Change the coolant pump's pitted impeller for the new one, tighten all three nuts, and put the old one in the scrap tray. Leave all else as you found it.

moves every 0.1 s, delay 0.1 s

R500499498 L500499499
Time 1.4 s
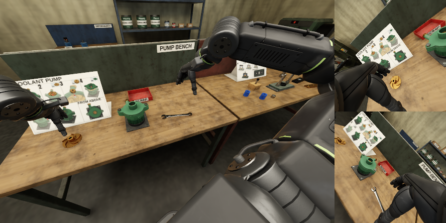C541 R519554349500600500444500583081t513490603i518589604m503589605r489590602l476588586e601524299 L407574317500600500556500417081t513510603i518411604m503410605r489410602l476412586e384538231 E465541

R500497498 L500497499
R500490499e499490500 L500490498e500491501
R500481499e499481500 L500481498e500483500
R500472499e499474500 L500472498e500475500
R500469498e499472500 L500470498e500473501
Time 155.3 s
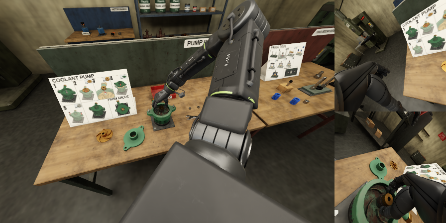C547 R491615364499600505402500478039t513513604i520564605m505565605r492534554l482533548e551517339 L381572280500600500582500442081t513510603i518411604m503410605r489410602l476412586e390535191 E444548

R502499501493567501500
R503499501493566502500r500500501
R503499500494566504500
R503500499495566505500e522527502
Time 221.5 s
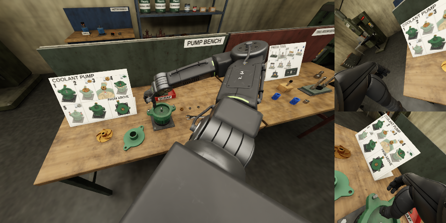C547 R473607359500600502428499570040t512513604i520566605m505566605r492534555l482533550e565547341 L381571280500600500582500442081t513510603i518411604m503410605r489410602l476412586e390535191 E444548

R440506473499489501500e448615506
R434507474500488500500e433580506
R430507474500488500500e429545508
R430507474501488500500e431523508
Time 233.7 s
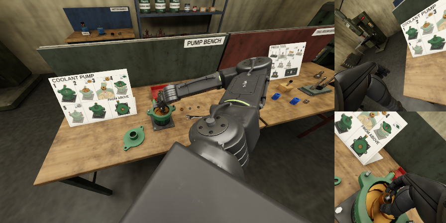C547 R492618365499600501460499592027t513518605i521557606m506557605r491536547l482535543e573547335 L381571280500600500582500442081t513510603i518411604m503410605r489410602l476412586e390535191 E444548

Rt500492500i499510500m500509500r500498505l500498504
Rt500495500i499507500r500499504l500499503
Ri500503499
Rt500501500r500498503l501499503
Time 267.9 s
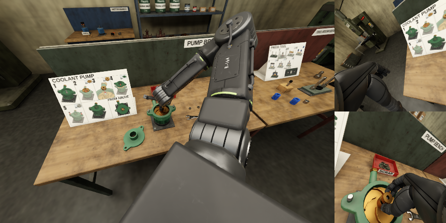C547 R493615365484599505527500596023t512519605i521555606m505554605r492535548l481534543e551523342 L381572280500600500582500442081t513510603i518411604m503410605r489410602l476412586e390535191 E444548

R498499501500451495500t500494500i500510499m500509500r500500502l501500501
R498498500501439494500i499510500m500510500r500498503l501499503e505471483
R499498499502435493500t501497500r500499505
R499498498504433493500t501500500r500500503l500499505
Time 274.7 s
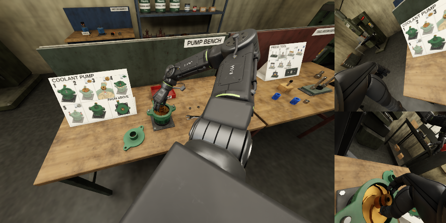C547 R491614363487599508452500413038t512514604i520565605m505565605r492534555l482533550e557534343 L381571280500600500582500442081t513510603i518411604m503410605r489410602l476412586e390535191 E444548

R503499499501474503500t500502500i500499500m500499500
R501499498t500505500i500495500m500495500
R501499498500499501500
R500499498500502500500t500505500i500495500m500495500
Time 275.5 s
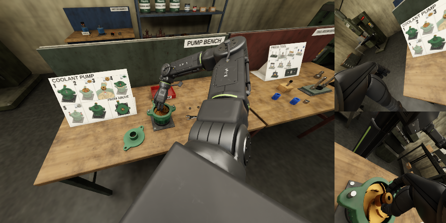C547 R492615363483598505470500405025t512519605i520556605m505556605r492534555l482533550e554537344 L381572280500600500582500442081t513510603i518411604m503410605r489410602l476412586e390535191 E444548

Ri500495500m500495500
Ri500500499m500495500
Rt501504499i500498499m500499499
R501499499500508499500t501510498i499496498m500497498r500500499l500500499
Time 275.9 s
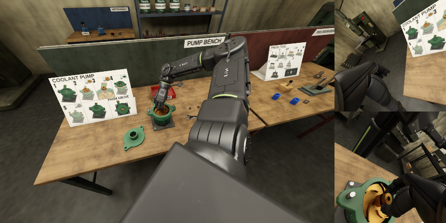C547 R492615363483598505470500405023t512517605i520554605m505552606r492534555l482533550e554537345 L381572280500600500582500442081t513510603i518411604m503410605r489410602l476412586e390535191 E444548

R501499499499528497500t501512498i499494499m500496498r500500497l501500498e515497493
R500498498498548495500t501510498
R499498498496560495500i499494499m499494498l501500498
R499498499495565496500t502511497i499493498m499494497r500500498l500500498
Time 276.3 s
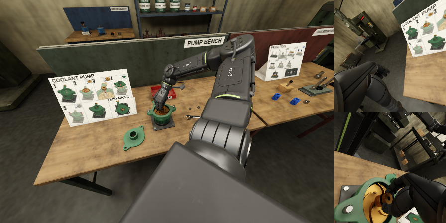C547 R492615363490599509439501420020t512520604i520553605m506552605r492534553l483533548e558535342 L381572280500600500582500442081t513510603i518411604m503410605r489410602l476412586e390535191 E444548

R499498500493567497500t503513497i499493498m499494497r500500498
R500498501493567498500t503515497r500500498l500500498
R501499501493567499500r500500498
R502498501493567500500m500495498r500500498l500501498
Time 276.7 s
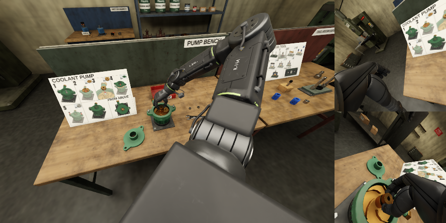C547 R491615364499600505401500485019t511520604i520552605m505551604r492533551l482533546e560523337 L381572280500600500582500442081t513510603i518411604m503410605r489410602l476412586e390535191 E444548

R502499500493567502500r500500498
R502499500493567503500
R503499499494566504500
R503499498495566505500t504514496r500501499l500501499
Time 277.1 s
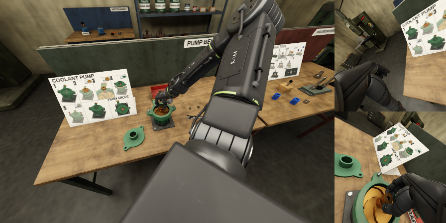C547 R491615365497600497420500559019t511520604i520552605m505551604r492533549l482534544e554513335 L381572280500600500582500442081t513510603i518411604m503410605r489410602l476412586e390535191 E444548

R504500498496566506500e483502508
R504500497497567507500e484511512
R503500496499567507500e484520517
R502500495500559506500i498493498r500501499e486523517
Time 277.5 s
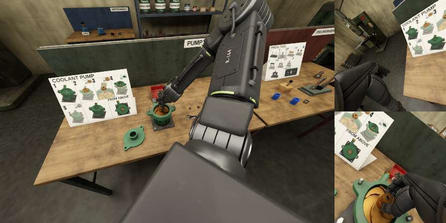C547 R492615365487599498485500599019t511520604i520552605m505551604r492534548l482535543e549512337 L381572280500600500582500442081t513510603i518411604m503410605r489410602l476412586e390535191 E444548

R502499496500539503500
Rt502508498i499495498m500497499
R500499497t500501500i500499500m500499500r500499500
R499499498t499499500i501500500m500501500r500499501
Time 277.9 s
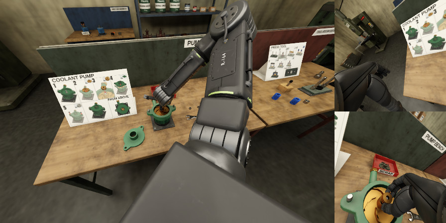C547 R493615365484599505528500596020t512520604i520553605m505552605r492535547l482535543e546518341 L381571280500600500582500442081t513510603i518411604m503410605r489410602l476412586e391535191 E444548

R500499498500499501500t500498500i500501500m500501500
R500499498500490500500t500498500i500501500m500502500
R499499499500470497500t500497500i500502500m500502500e507488492
R498499500500451495500t500493500i500510499m500510500r500500502l500500501
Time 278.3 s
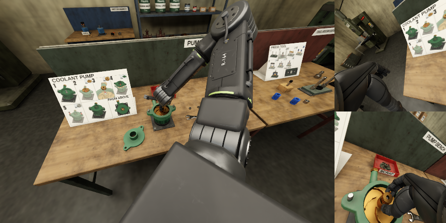C547 R493615365483599504522500598024t512518604i520555606m505554605r492534548l482535543e546518341 L381571280500600500582500442081t513510603i518411604m503410605r489410602l476412586e390535191 E444548

R498499500501439493500t501495500m500512500r500498502l500499503e509481486
R499498499503434493500t501498500m500509500r500500504l501498503
R499498499504433493500r500500503l501499504
R500498498505433494500m501500500l500500503
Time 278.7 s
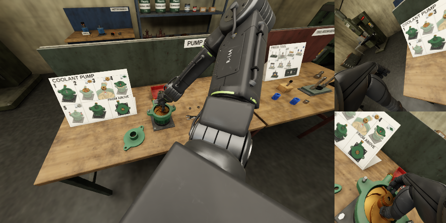C547 R492615365491600496455499589039t512513604i520565605m505565605r492533551l482533546e550512337 L381572280500600500582500442081t513510603i518411604m503410605r489410602l476412586e390535191 E444548

R500499498506433494500r500500502l500500503
R501500498507433496500
R501500497507433497500r500500502
R502499497507433499500l500500501e517531508
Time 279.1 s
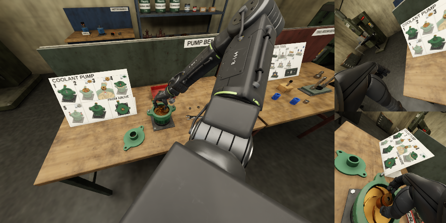C547 R491615364500600501402500522039t512514604i520565605m506565605r492534554l482533549e557516336 L381572280500600500582500442081t513510603i518411604m503410605r489410602l476412586e390535191 E444548

R502499497507433500500
R502499497507433502500r500500501
R502500498507433503500
R503500498506433505500
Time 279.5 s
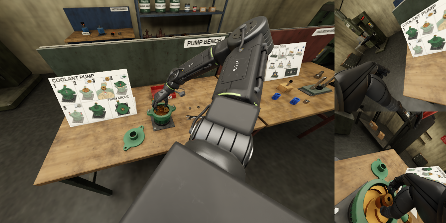C547 R491615363496600507411500455039t512514604i520565605m506565605r492534555l482533550e560525338 L381571280500600500582500442081t513510603i518411604m503410605r489410602l476412586e390535191 E444548

R504499499505433506500e486539517
R505499500504442506500e481524514
R504499499502463504500e483512510
R501499498t500504500i500496500m500496500
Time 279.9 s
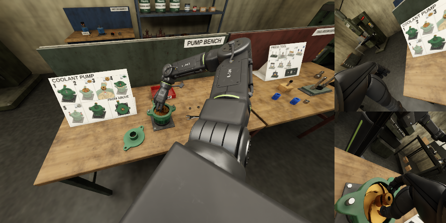C547 R492615363484599506465500406039t512514604i520565605m506565605r492534555l482533550e557537343 L381572280500600500582500442081t513510603i518411604m503410605r489410602l476412586e390535191 E444548

R500498498500496500500
R501498499500501500500t500504500m500496500
R501498499500502500500t500504500i500496500m500496500
R501499499500502500500m500496500
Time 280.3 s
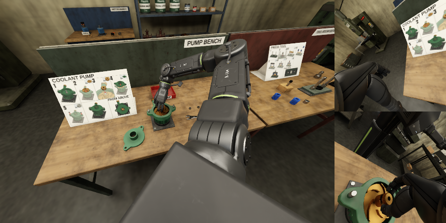C547 R492615364483598505471500404030t513518604i520561605m506560605r492534555l482533550e555539344 L381571280500600500582500442081t513510603i518411604m503410605r489410602l476412586e390535191 E444548

R500499498t500503500i500496500m500496500
Rt500503500i500497500m500496500
Rt500499500i500497500m500496500
Ri500497500m500496500
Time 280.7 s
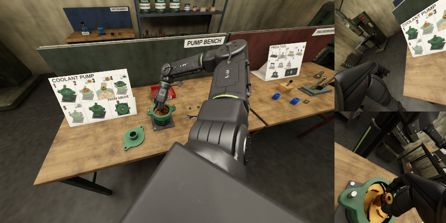C547 R492615363483598505470500404024t513520604i520557605m506556605r492534555l482533550e556538344 L381572280500600500582500442081t513510603i518411604m503410605r489410602l476412586e390535191 E444548

Ri500497500m500496500
R501499498500502500500i500497500m499500500
R501499499500517498500i500497500m500501500
R499499499499537496500i500496500e520496490
R498498499497553495500t500505499i499499500m500497499
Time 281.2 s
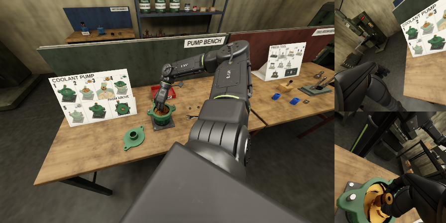C547 R492615364485599507461500408024t512518604i521554605m505555605r492534555l482533550e557539344 L381572280500600500582500442081t513510603i518411604m503410605r489410602l476412586e391535191 E444548

R498498499495562496500t501511498i498496499m500493498r500500498l500500498
R500499500494565496500t501516496i498494497m499492497
R501499500493567497500t503515497i499494498r500500497l501500498
R501498500493567498500t503515497i499493498l501500498
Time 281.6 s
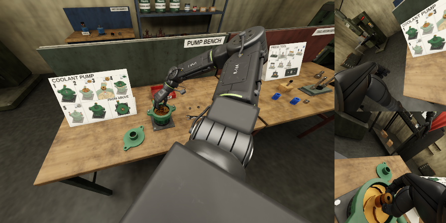C547 R491615364496600507410500455020t511520604i520553605m505552604r492534554l482533548e561530339 L381571280500600500582500442081t513510603i518411604m503410605r489410602l476412586e390535191 E444548

R501498500493567500500m500494498r500500498
R501499500493566501500r500500498l500500498
R502499499493566502500r499500498l500500498
R502499499494566504500
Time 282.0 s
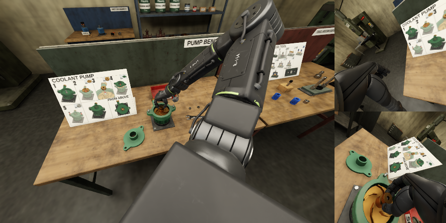C547 R491615365500600500405500532019t511521604i520553605m505552605r492533551l483533546e558516335 L381571280500600500582500442081t513510603i518411604m503410605r489410602l476412586e390535191 E444548

R502500498495566505500r500500498l500500498
R502500498496566506500e473492506
R503500497496566506500t505515496r500501498l500501498
R502500497497566506500e476508513
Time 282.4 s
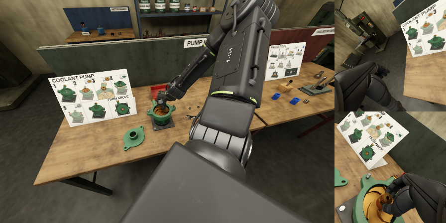C547 R492615365490599497464499593019t511520604i520553605m505551605r492534549l482533544e547510336 L381572280500600500582500442081t513510603i518411604m503410605r489410602l476412586e390535191 E444548

R502500496499566507500
R501500496500551505500e492524516
R501500496500531503500t504514496i499495498m500495498r500501499l500501500e500521511
Rt502506499i500497499m500498499e503514506
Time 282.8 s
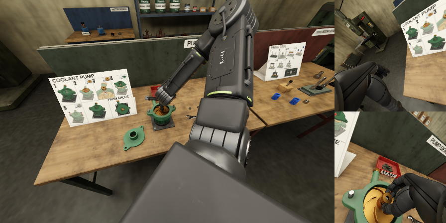C547 R493615365484599504522499597019t511520604i520553605m505551605r492534548l482534543e544515340 L381572280500600500582500442081t513510603i518411604m503410605r489410602l476412586e390535191 E444548

R499500498500503500500t500499500i500499500m500501500r500499500l500499500
R499500499500499500500t499498500i500501500r500499501l500499500
R499500498500497500500t500498500i499501500m500502500
R498499499500482499500t500498500i500502500m500502500
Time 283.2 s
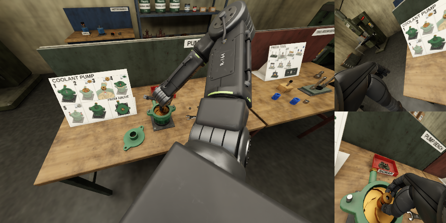C547 R493615365484599505528500596022t511519604i520554605m505552605r492534548l482534543e545518341 L381572280500600500582500442081t513510603i518411604m503410605r489410602l476412586e390535191 E444548

R498499499500462496500t500496500i500504500m500504500e509485489
R498498500500445494500t501493500i500509500m500512500r500500503l500500502
R499498499501436493500t501496500m500512500r500499503l500499503e510480485
R499498499503434493500t501499500i500506500m500507500r500500505l501499505
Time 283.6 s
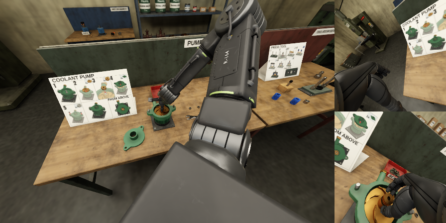C547 R492615365487599498485500599034t511514604i520561605m505561605r492534550l481534544e548514338 L381571280500600500582500442081t513510603i518411604m503410605r489410602l476412586e390535191 E444548

R500499498504433493500
R500499498505433494500r500501503l501500503
R500499497506433495500r500500502
R501499497507433497500l500500501
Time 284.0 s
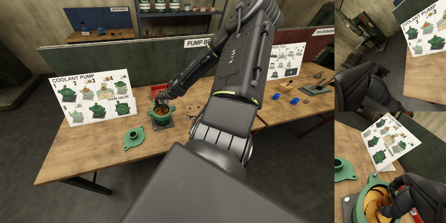C547 R491615365497600497419500559038t512514604i520565605m505565605r492534554l482533549e553512335 L381572280500600500582500442081t513510603i518411604m503410605r489410602l476412586e390535191 E444548

R501500496507433498500l500500501
R502500496508433499500e514534510
R502499497508433501500
R502499498507433502500
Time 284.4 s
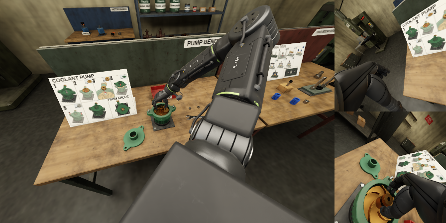C547 R491615364499600505401500485038t512514604i520565605m505565605r492533555l482533550e559519337 L381572280500600500582500442081t513510603i518411604m503410605r489410602l476412586e390535191 E444548

R503499498506433504500
R503500498505434505500e495548516
R505500499504435505500e482535517
R504500500503450504500e478519514
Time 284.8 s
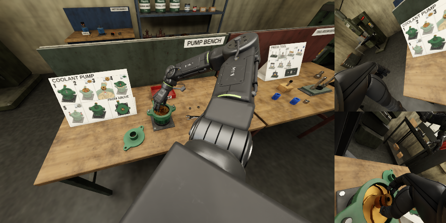C547 R491615363489599508441500419038t512514604i520565605m505565605r492533555l482533550e560534341 L381572280500600500582500442081t513510603i518411604m503410605r489410602l476412586e390535191 E444548

R503499499501471503500i500499500
R500499498t501505500i500495500m500496500
R500499498500498501500
R501499499500502500500i500495500m500496500
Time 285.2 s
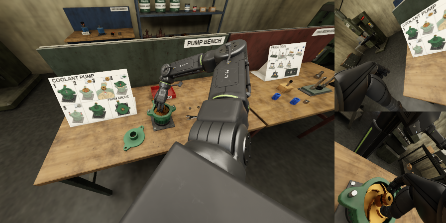C547 R492615363483598505473500404034t512516604i520562605m505563605r492533555l482533550e555539344 L381572280500600500582500442081t513510603i518411604m503410605r489410602l476412586e391535191 E444548

Rt500504500i500495500m500496500
R500499499500502500500t500504500i500495500m500496500
R500499498i500495500m500496500
Rt500499500i500494500m500496501
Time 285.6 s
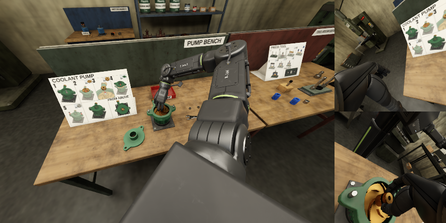C547 R492615364483598505470500404025t513520604i520556605m505558605r492533555l482533550e555539344 L381572280500600500582500442081t513510603i518411604m503410605r489410602l476412586e390535191 E444548

Ri500496500m500496501
Ri500500499m500495500
Rm500494500
R501498499500505499500m500494500
